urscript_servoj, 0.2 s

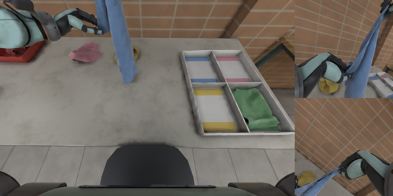R joints 141 30 -69 73 107 -115 116, 546 85 447, 35 6 -94, 94 -8 34, 0, tips 12 38 102, 18 48 105, 4 46 104. L joints 140 92 -128 123 131 1 44, 539 153 262, 9 -88 -46, -99 -5 -10, 7, tips 13 -29 104, 18 -49 105, 4 -49 105. Torso joints 155. Base. Head 0 49. Camera 194 2 446, 46 0 -89, 0 -100 0
servoj([2.4673, 0.5179, -1.2122, 1.2766, 1.8686, -2.0083, 2.0174]) # right
rq_move(255) # right
set_thumb([0.012, 0.038, 0.102]) # right
set_index([0.018, 0.048, 0.105]) # right
set_middle([0.004, 0.046, 0.104]) # right
servoj([2.4380, 1.6136, -2.2299, 2.1416, 2.2916, 0.0197, 0.7649]) # left
rq_move(232) # left
set_thumb([0.013, -0.029, 0.104]) # left
set_index([0.018, -0.049, 0.105]) # left
set_middle([0.004, -0.049, 0.105]) # left
set_torso([0.155])
set_base([0.000, 0.000, 0.0000])
set_head([0.0003, 0.8493])

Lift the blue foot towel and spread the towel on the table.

set_thumb([0.014, 0.050, 0.097]) # right
set_index([0.017, 0.038, 0.100]) # right
set_middle([0.003, 0.044, 0.102]) # right
servoj([2.3975, 1.6192, -2.1996, 2.1409, 2.2812, 0.0214, 0.7598]) # left
set_index([0.018, -0.049, 0.106]) # left
set_base([0.000, 0.000, 0.0001])
